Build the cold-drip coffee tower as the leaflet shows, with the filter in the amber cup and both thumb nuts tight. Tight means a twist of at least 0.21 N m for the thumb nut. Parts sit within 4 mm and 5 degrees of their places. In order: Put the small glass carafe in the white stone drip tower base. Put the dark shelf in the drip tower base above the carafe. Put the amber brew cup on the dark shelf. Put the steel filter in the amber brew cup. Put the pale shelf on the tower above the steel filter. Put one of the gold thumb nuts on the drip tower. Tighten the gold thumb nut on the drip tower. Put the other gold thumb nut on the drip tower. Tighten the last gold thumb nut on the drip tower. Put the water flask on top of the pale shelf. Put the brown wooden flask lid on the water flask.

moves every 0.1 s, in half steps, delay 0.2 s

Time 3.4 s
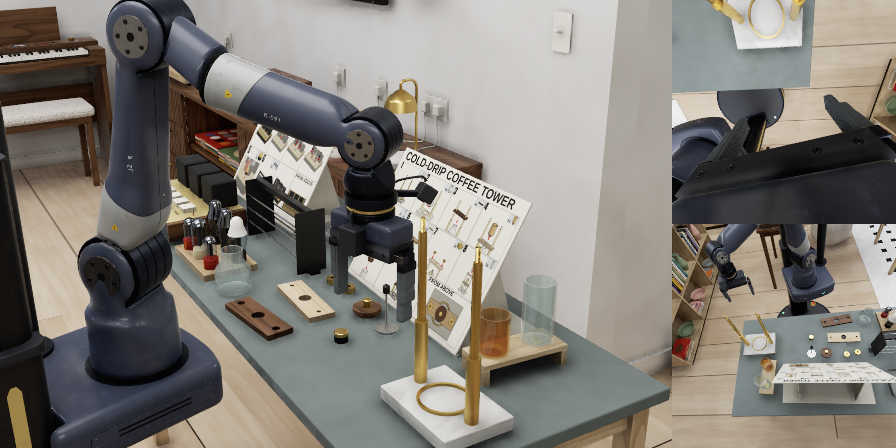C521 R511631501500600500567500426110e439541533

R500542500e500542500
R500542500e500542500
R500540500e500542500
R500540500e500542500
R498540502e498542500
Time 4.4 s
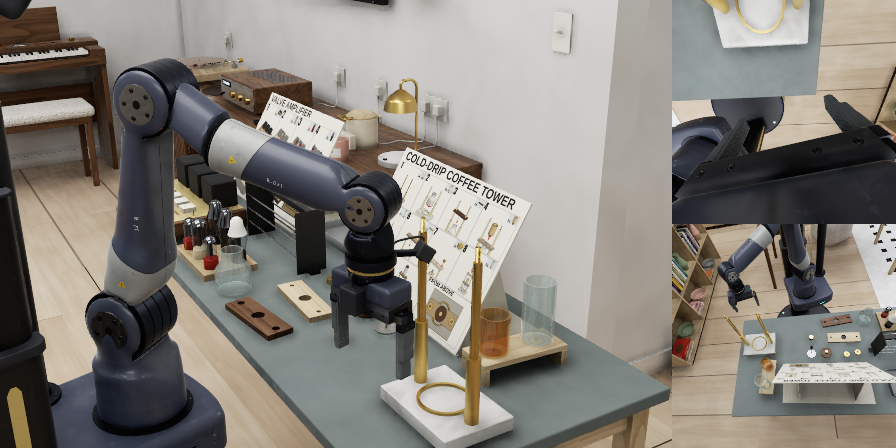C521 R511651501500600500567500426110e438564533

hold
hold
R496500510
R493500522502500498500
R488502539502502496500
R481504555504502496495
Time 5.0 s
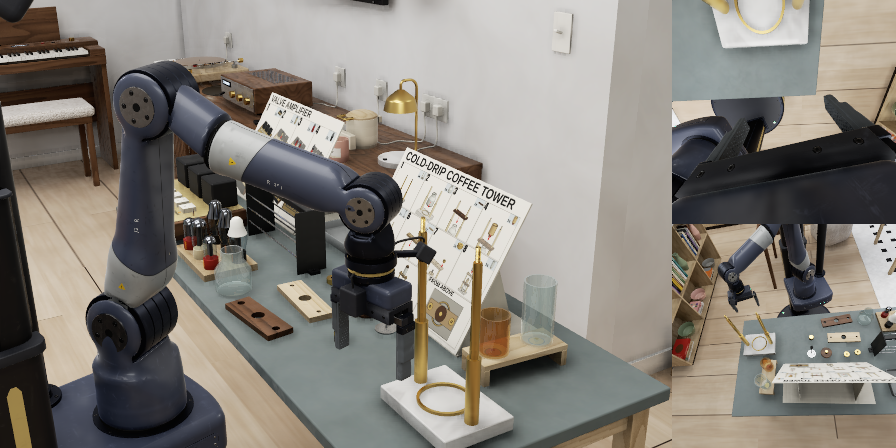C521 R511651502500600500567500426110e438564534

R476502577506502496500
R474498591506504494497
R473500599508504492500
R471500603508502492500
R473498605508502494500
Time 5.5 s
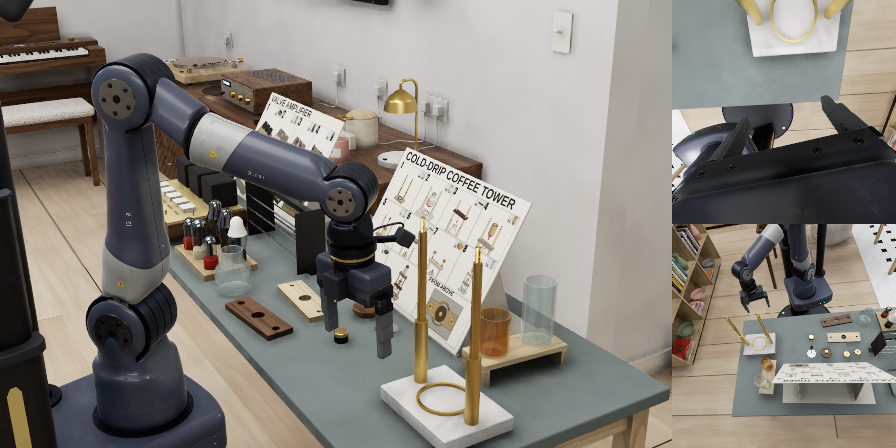C521 R506652519505600503566499425102e428562539

R477496603508500494495
R481496603510500492500
R485498605510500492497
R483500605508498494500
R481502605508498494497
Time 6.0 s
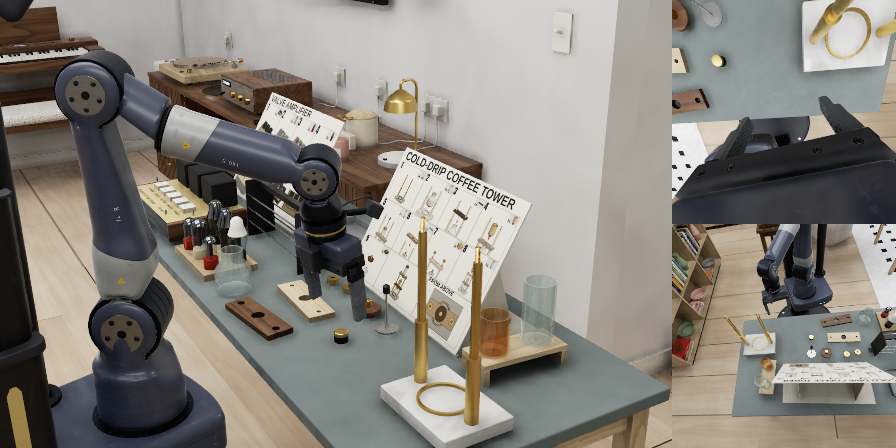C521 R499651547512599509565499424097e414561543

R479502603510498492500
R479500597510496492497
R477500597510496492500
R476502595510496492500
R474502593510494492500
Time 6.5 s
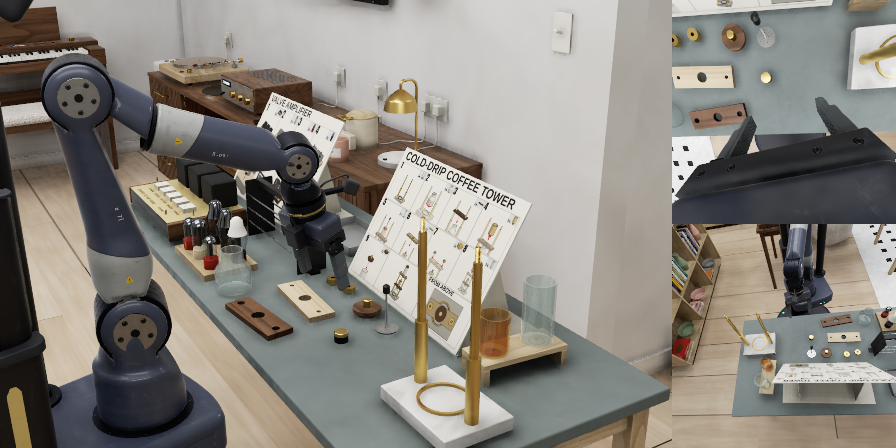C521 R494652574519597516566499425088e409562539

R468502594510494494495
R462504590510492492500
R456504582512492491500
R446506577512490491500
R437508575512490491497
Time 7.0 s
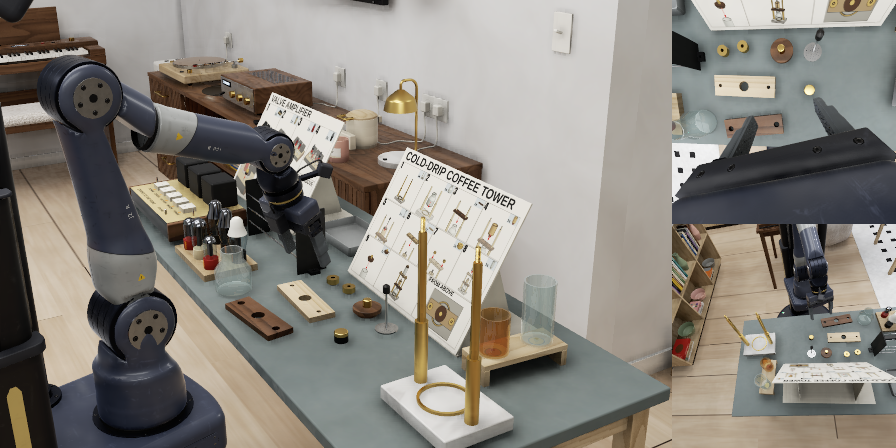C521 R486652599525594524569500428083e411561537

R429512571512488491507
R419514570514488491500
R419512568514488491500
R419512568514486491496
R419514568512486491500
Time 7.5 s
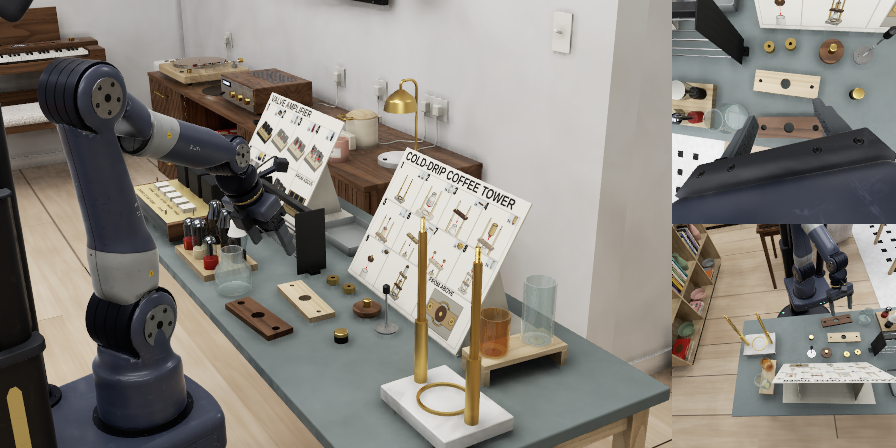C521 R468655619531588536576500435080e413562534

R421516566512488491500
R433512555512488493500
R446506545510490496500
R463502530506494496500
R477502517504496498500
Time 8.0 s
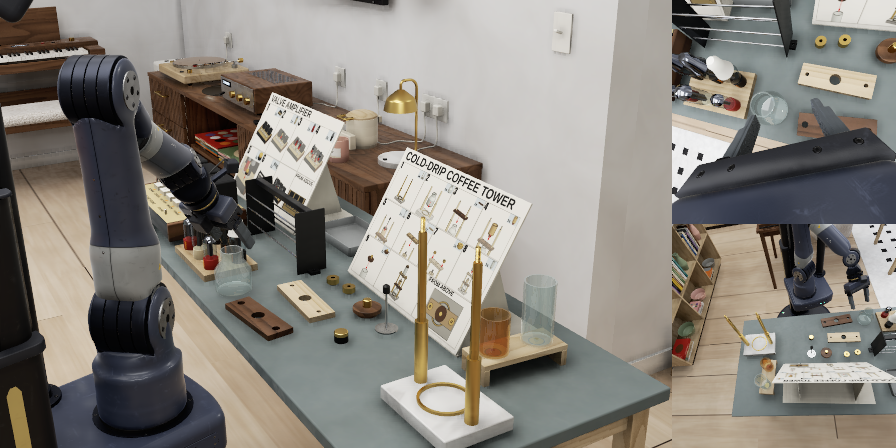C521 R447659636533581548582500443076e417561540

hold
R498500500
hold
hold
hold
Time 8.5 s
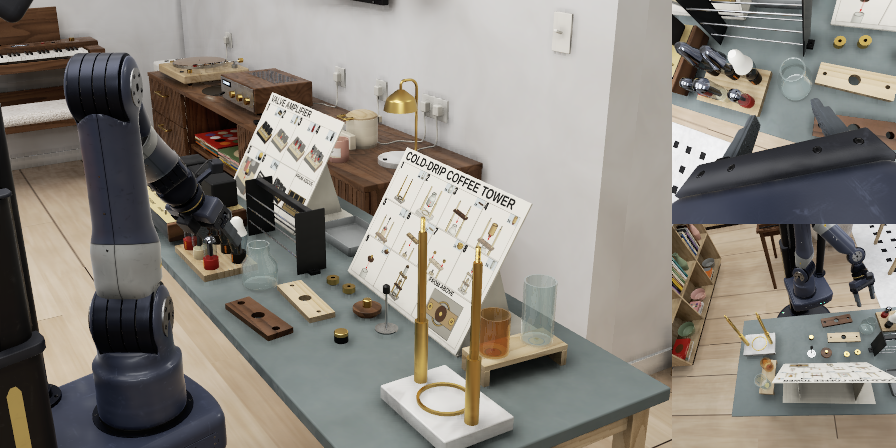C521 R441659640533579552584500446076e418561543

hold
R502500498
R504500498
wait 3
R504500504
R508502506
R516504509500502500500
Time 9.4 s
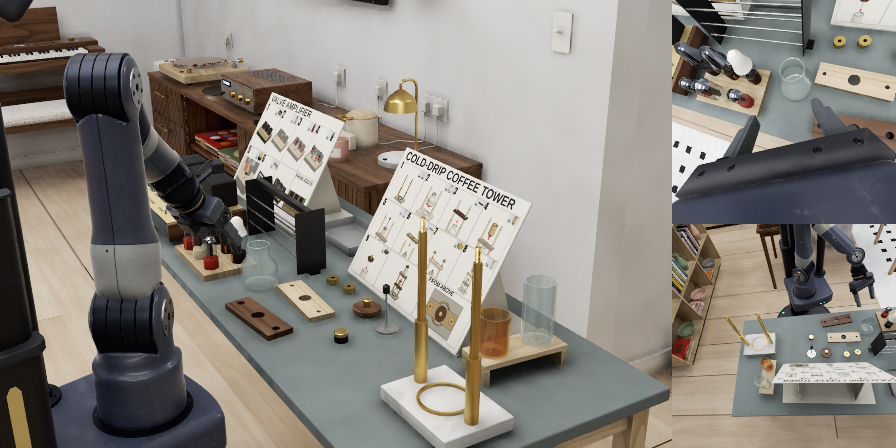C521 R442659640533579552584500446076e418561543

R525506511
R531510519500502500500
R537510524500504500500
R539512526500504500500
R537514524500504500503
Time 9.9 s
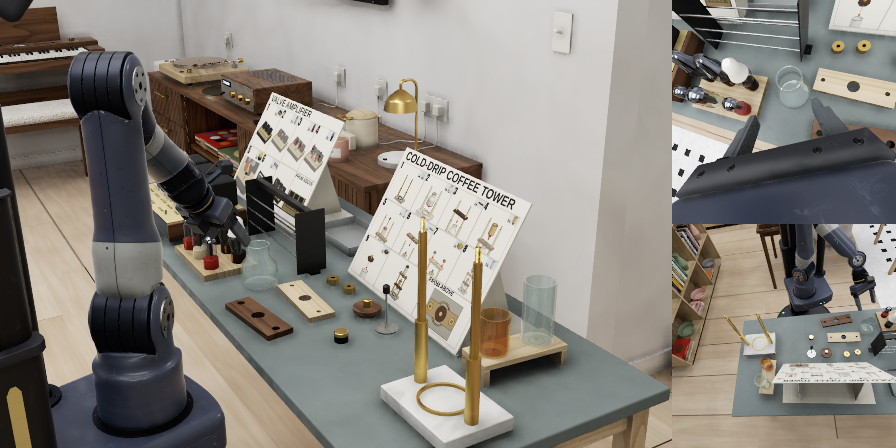C521 R447661643534579551584500445076e419561548

R535516524500504498500
R533518524500504498496
R527524525
R521528525500500500491
R517528521
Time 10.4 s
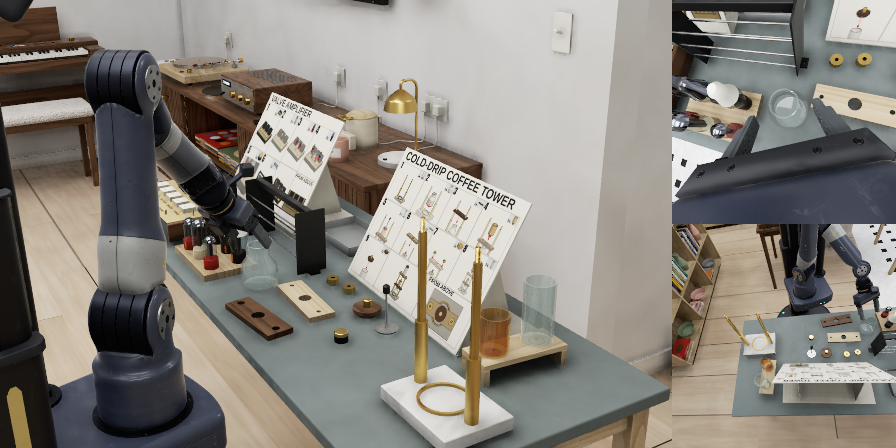C521 R456665651536579550582499442079e422563559

R511522516
R506514508
R504508504
hold
hold
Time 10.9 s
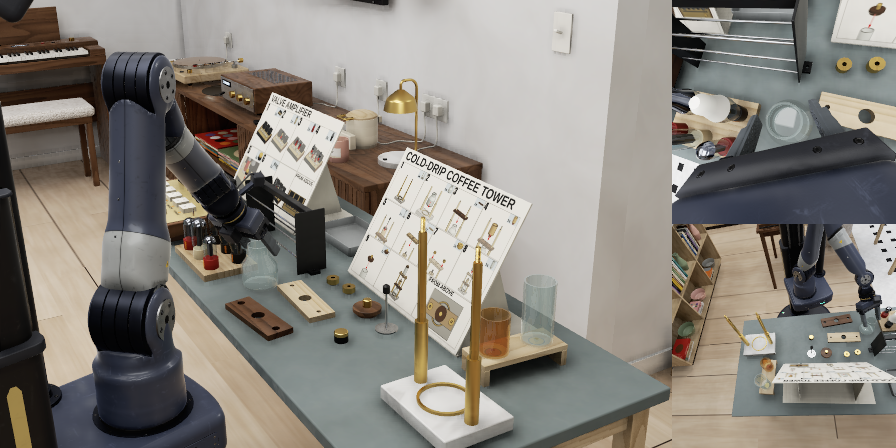C521 R460672656536579549582499442070e425565569

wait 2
R502498498500500500495
hold
R500500498500500500495
R500500498
R500500498500500500495
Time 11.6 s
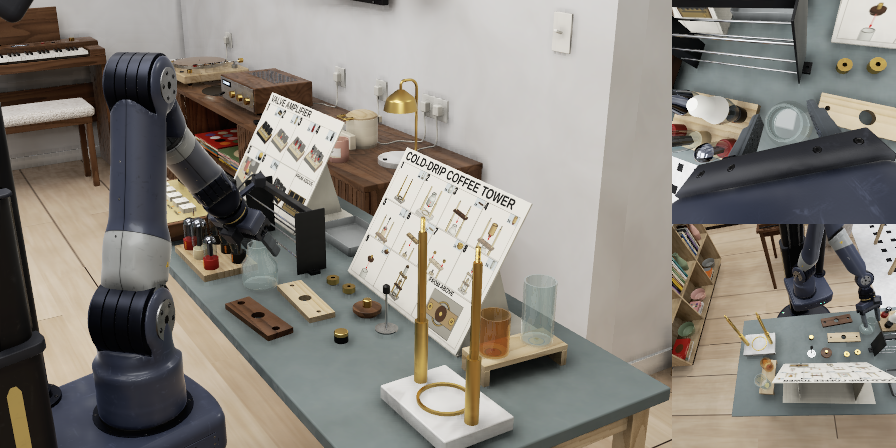C521 R461672656536579549582499442065e425565570

hold
R500498498500500500495
hold
R502498500500500500495
hold
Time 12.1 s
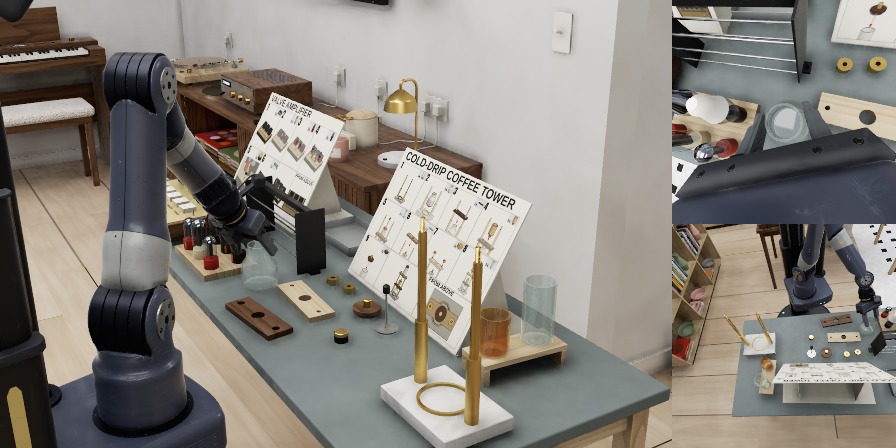C521 R461672656536579549581499442051e425565570

R500500498500500500495
R500500498
hold
hold
R500492498
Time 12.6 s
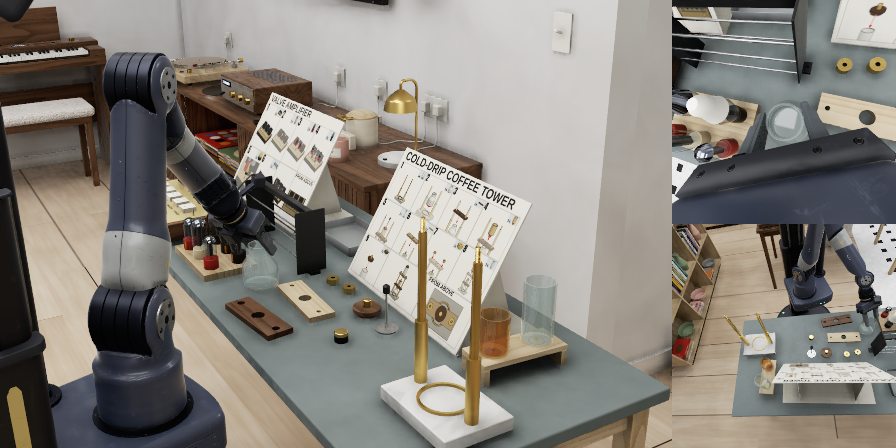C521 R461672656536579549581499442047e425565570

R502482496
R502464496
R502450492
R509446478502502500500
R522454461502504500500
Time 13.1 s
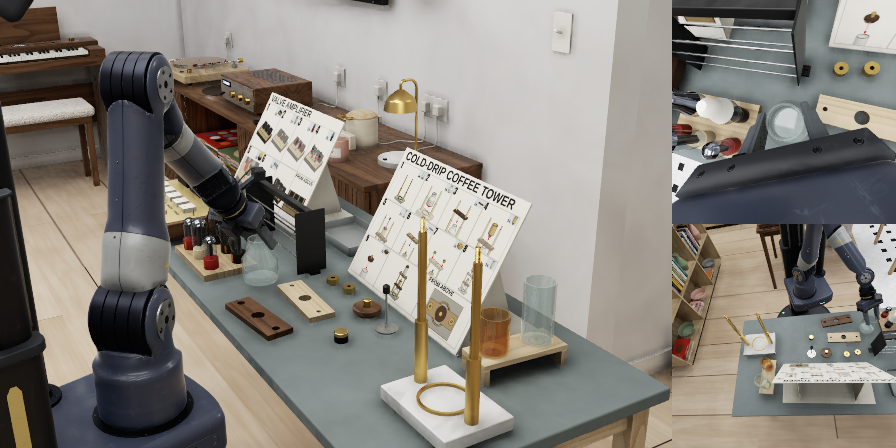C521 R461667656536579549582499442047e424565567

R537470436500506500500
R550484420500508500500
R558492407500508500500
R560494405500510500500
R555494403500510500500
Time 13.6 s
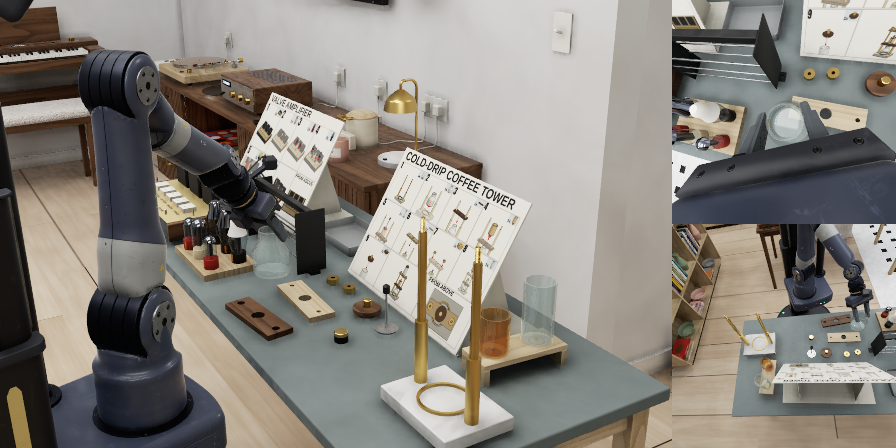C521 R470659641538579548579500438047e421562552

R550498406498510500500
R551498403498510500500
R553496403500510498500
R551496401500512498500
R549498398498512500500
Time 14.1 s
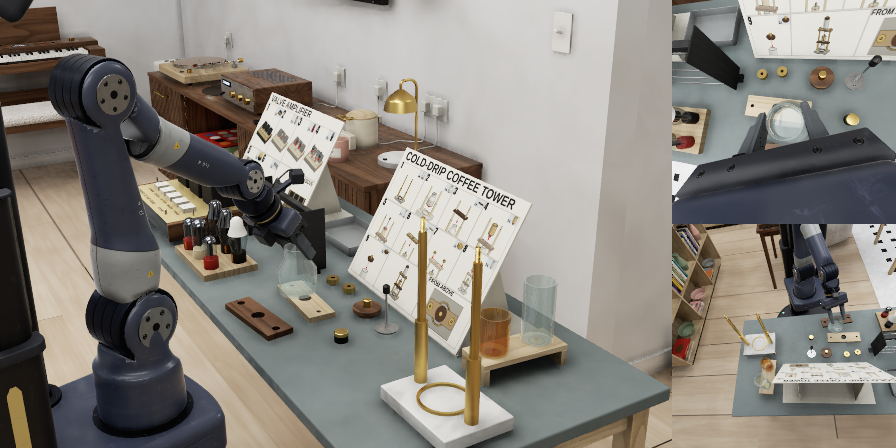C521 R484658615542579545573500432047e415561539

R547498398498512500500
R545500396500514500500
R539502390500514500500
R531504388498514500500
R529508393498514500500
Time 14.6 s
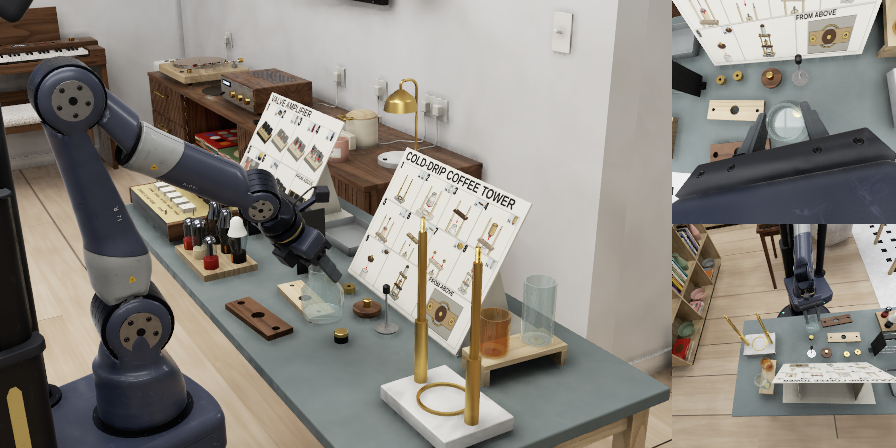C521 R496658588547579540565500424047e406562537

R529510398498514500500
R531510394498516500500
R531508392498516500500
R531506396500514500500
R533504402500512500500
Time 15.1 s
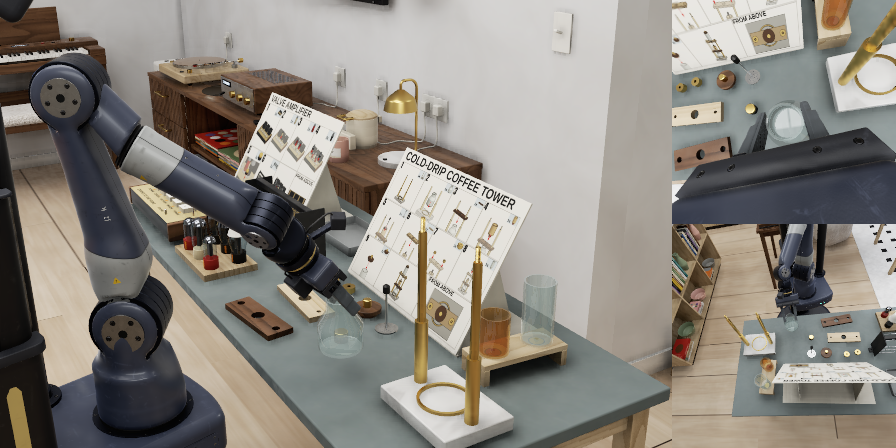C521 R504659559552579533555500416047e406562543

R536504410498510502500
R536504416498508502500
R539504426
R539506436500502500500
R543508442
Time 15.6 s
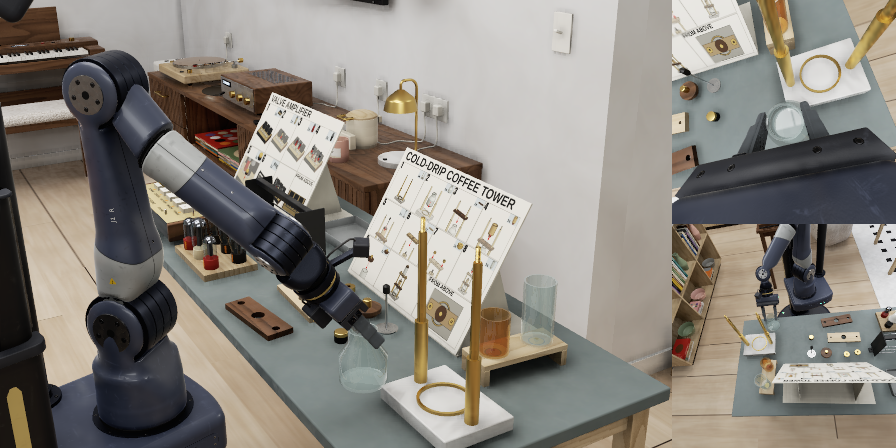C521 R513660534554579529547500412047e419561542

R544506448
R544504460
R541504476
R542504494
R541504510
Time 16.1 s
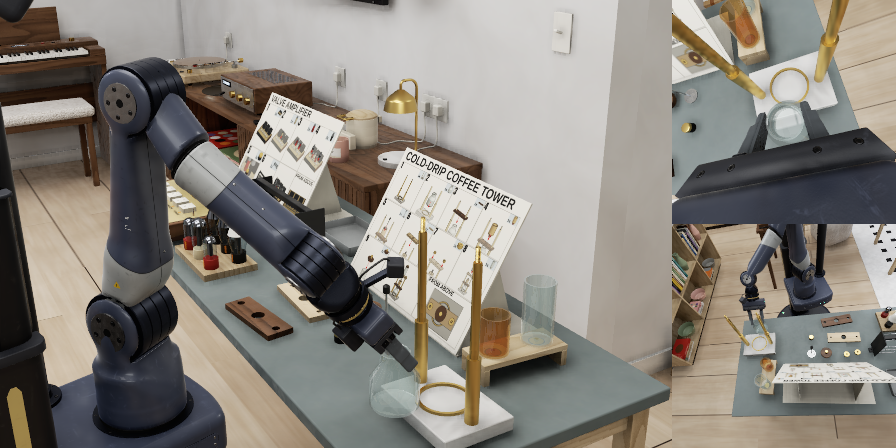C521 R525662521554579528547500412047e433563535

R539502518
R539502520
R539500522
R539502522
R535502518
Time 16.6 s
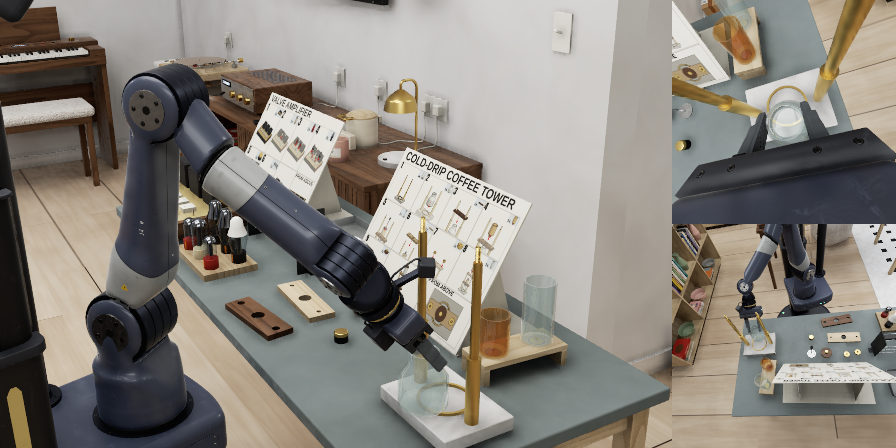C521 R536663524554579528547500412047e441565533

R531502517
R521502511
R514500507
hold
hold
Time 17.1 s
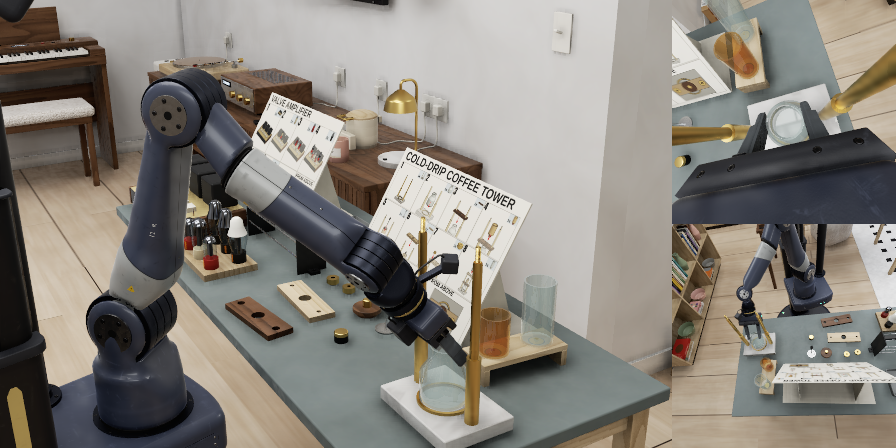C521 R544664528554579528547500412047e448567533

hold
hold
hold
R498498500
R496498500
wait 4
